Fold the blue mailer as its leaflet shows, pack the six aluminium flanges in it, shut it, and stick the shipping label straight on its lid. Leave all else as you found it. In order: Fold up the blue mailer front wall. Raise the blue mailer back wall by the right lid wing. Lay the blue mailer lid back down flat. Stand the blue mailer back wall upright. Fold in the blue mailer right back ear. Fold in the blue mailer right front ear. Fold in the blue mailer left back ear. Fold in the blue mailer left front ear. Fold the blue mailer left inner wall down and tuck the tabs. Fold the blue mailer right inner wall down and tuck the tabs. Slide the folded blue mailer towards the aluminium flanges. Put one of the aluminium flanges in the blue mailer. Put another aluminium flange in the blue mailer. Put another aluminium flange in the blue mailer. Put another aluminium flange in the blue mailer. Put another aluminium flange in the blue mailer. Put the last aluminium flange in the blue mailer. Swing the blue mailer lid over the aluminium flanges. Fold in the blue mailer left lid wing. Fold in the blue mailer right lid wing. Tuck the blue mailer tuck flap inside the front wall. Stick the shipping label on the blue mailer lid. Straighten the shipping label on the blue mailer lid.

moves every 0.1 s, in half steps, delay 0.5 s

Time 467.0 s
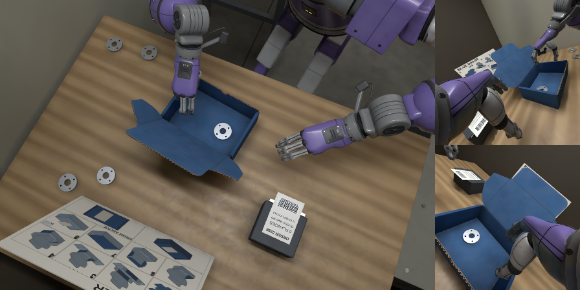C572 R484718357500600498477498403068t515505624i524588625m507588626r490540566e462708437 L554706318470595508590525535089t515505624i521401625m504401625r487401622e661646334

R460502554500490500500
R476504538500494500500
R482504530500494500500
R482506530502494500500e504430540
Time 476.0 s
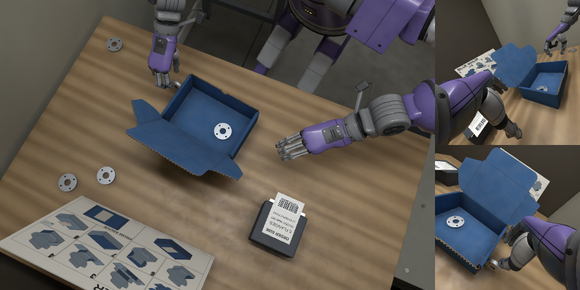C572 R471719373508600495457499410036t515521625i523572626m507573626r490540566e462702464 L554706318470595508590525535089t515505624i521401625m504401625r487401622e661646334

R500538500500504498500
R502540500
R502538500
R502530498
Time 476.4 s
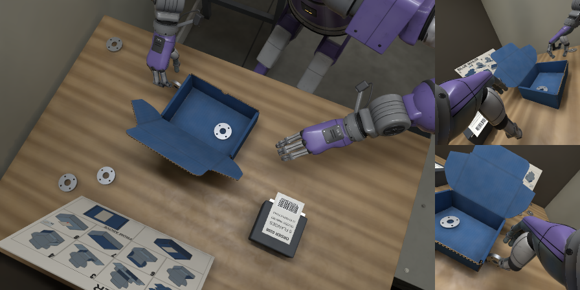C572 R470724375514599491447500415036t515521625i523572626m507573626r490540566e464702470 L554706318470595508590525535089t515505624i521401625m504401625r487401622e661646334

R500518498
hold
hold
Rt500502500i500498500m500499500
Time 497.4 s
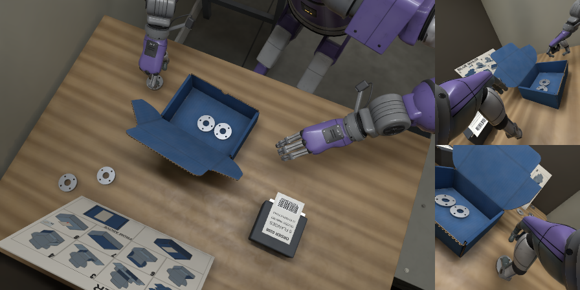C572 R462727376499600498463498407024t515520610i516573611m506545563r490543556e467707471 L554706318470595508590525535089t515505624i521401625m504401625r487401622e661646334

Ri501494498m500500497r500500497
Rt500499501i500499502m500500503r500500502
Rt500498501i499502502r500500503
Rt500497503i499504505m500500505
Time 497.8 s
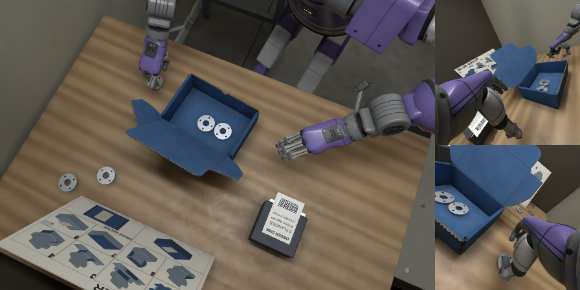C572 R461732378500600498460498409024t516520607i516575609m506544574r490540566e469707473 L554706318470595508590525535089t515505624i521401625m504401625r487401622e661646334

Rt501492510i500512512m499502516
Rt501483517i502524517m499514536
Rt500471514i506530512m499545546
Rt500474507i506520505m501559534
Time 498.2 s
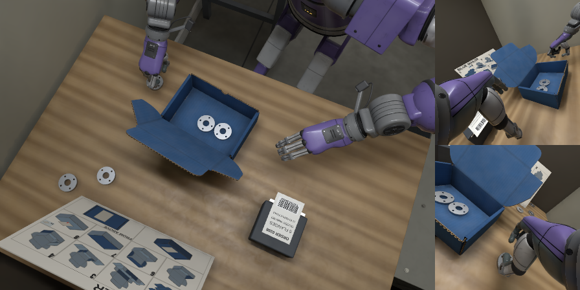C572 R461732378500600498459498409017t517525606i517569607m506544573r490540564e469707473 L554706318470595508590525535089t515505624i521401625m504401625r487401622e661646334

Rt499482500i504510499m501548514
Rt498492499i502504499
Rt498496499m501508499
hold
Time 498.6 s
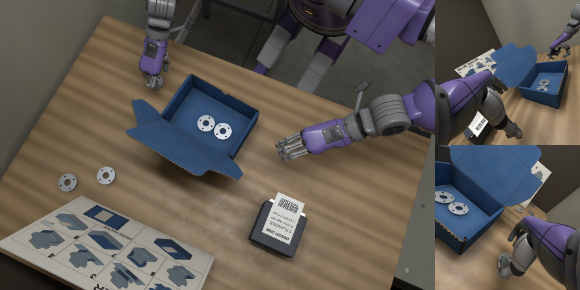C572 R461732378500600498459498409033t518516617i517583621m505545592r490540566e469707473 L554706318470595508590525535089t515505624i521401625m504401625r487401622e661646334

Rm500501500
hold
hold
hold
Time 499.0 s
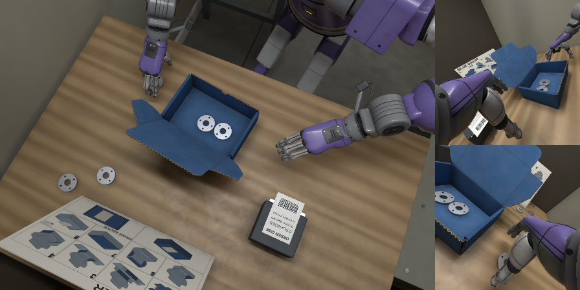C572 R461732378500600498459498409096t517489623i523602625m506604625r490540566e469707473 L554706318470595508590525535089t515505624i521401625m504401625r487401622e661646334

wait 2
R498500502t499504501i501499500m500499500
R486502506t499506501
R474508510500496500500t500512503i500497501m500496501r500500499
R468518512500494500500t500505501m500497500r500500501
R468526510500492500500t500507500i500496499m500493500
R480530506t500508499i500492499m500489499r500500501
R492530502500498502500t500509499i500491499m500488500
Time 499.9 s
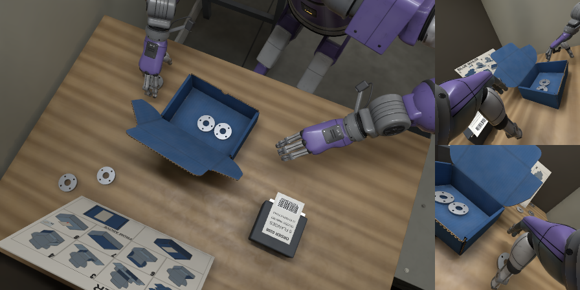C572 R461732378500600498460498409096t515488623i523605625m506606625r490540566e469707473 L554706318470595508590525535089t515505624i521401625m504401625r487401622e661646334

R498528500t500504500i500491500m500488500
R500524500t500503500i500495500m500495500
Rt500505500i500498500m500499500
R500504500t500511500i500498500m500499500r500500498
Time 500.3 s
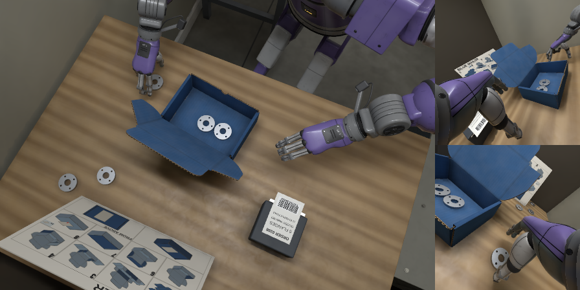C572 R455736381500600498463498407088t515498625i523600626m506602625r490540566e469705477 L554706318470595508590525535089t515505624i521401625m504401625r487401622e661646334

R500500500t500501500r500500499
Rt500497500
Rr500500501
R500502504
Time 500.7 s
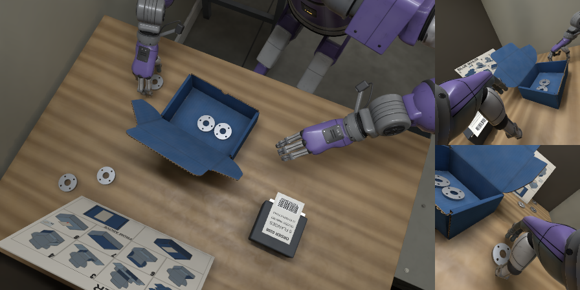C572 R454742381500600498464498407067t515506624i523588625m506588625r490540566e471706478 L554706318470595508590525535089t515505624i521401625m504401625r487401622e661646334

R500504508
R502502506
hold
R500500500
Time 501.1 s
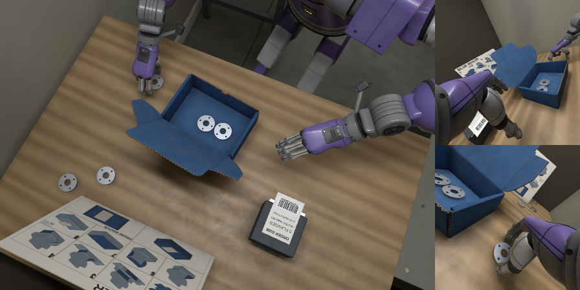C572 R454742381499600498464498407062t515510624i523586626m506587625r490540565e471707478 L554706318470595508590525535089t515505624i521401625m504401625r487401622e661646334

hold
hold
R500502500
R500506500
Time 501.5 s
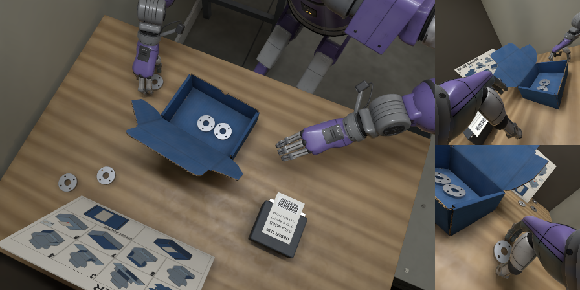C572 R454743382499600498464498407064t515507624i523586626m506587625r490540566e471706479 L554706318470595508590525535089t515505624i521401625m504401625r487401622e661646334

R500508500
R500506500
R500506500
R500500500
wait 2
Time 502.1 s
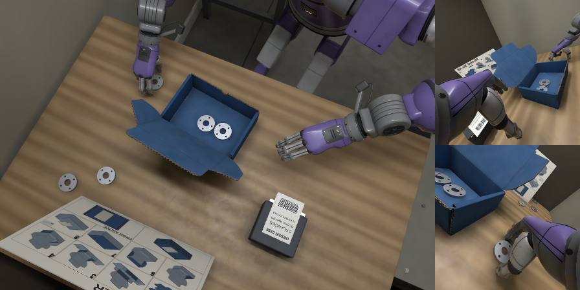C572 R454743382499600498464498407064t515507624i523586626m506587625r490540566e472706479 L554706318470595508590525535089t515505624i521401625m504401625r487401622e661646334

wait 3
Rt500506500i500495500m500494500
Rt500512500i500490500m500489500
Rt500512500i500489500m500488500
Rt500501500i501500500m500499500
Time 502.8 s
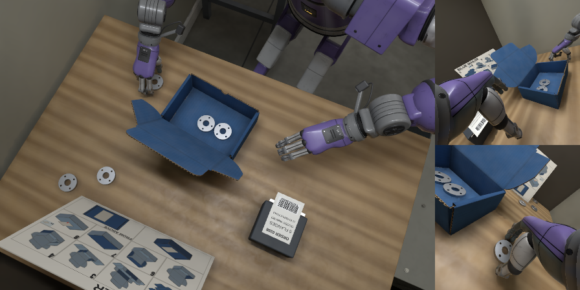C572 R454743382499600498464498407064t515507624i523586626m506587625r490540566e472706479 L554706318470595508590525535089t515505624i521401625m504401625r487401622e661646334

Rt500504500i500499500m500500499r500500499
R500502500t500508499i500498499m500498499r500500497
R500504500
Rt501509499i500495500m500495500r500500497
Rr500500497
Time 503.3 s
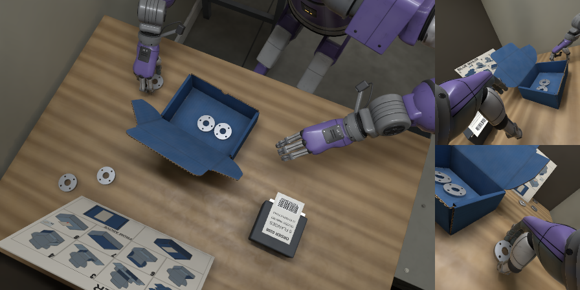C572 R454743382499600498464498407049t515514625i524578626m506578626r490540566e472706479 L554706318470595508590525535089t515505624i521401625m504401625r487401622e661646334

hold
Rt501509499i499495499m500496499r500500497
Rr500501497
hold
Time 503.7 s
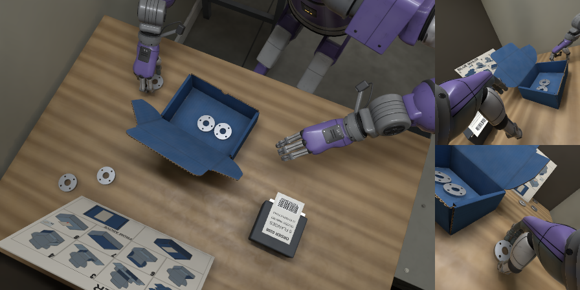C572 R454743382499600498464498407048t515515624i524579625m506578625r490540563e472706479 L554706318470595508590525535089t515505624i521401625m504401625r487401622e661646334

R500504500r500501497
hold
R500500500t501508500i500496500r500501498
R500492500t501507500i500497500m500497500r500501500
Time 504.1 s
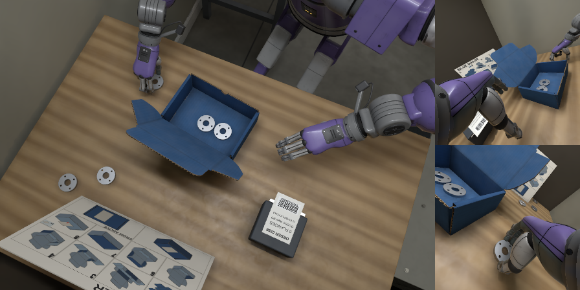C572 R454743382499600498464498407047t515515624i524578626m506577625r490540560e472706479 L554706318470595508590525535089t515505624i521401625m504401625r487401622e661646334

R504484498500500500500m500498500r500501501
R508482496t500506499r500500502
R514486490
R520488484t500505499r500499502
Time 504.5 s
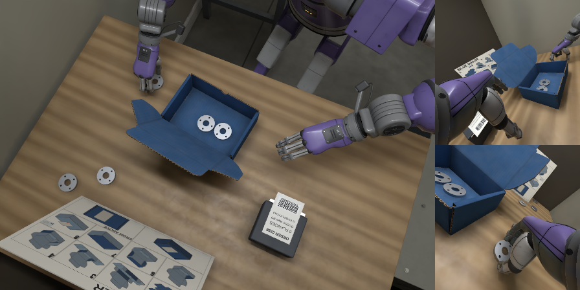C572 R454743382499600498464498407047t515515624i524578625m506577625r490541557e472706479 L554706318470595508590525535089t515505624i521401625m504401625r487401622e661646334

R520490486
hold
Ri499497500r500500501
hold
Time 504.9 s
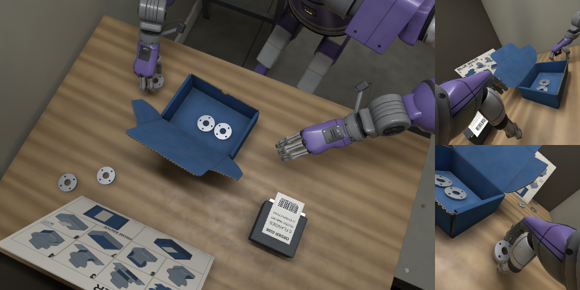C572 R455740381499600498464498407048t515515625i524578626m506577625r490542558e471706478 L554706318470595508590525535089t515505624i521401625m504401625r487401622e661646334

hold
R502484498
R506464494
R514442488500498500500
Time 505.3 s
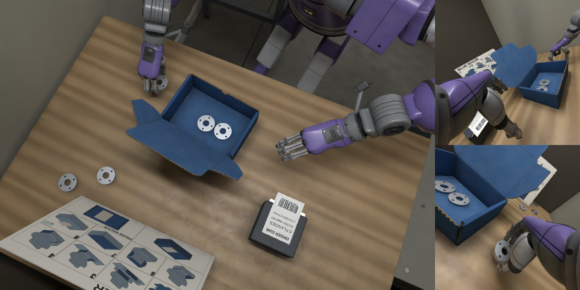C572 R458739379499600498464498407048t515515624i524578626m506577625r490541559e470707476 L554706318470595508590525535089t515505624i521401625m504401625r487401622e661646334

R522432482
R532436470502496500500
R540452458502492498500
R550470448
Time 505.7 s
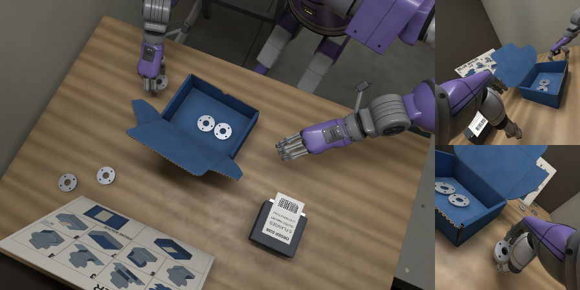C572 R458735379499600498464498407048t515515624i523578626m506577625r490542560e469707475 L554706318470595508590525535089t515505624i521401625m504401625r487401622e661646334

R562486440
R566496437
R562500436
R546506448
